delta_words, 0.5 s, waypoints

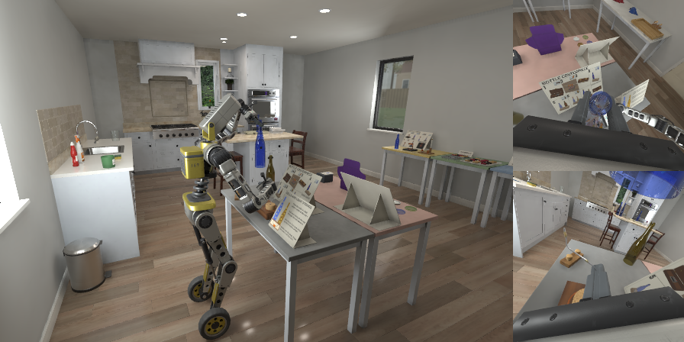R 26 592 1827, -35 19 92, 75 -53 39, 0. L 34 175 1842, 74 65 -20, -26 0 -96, 29. Base. Camera 777, 0 26 96, 100 0 0

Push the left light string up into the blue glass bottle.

R left 1 up 2 away 18 tipnear 4 cw 13 tipleft 27 L left 1 up 1 tipaway 0 close 27
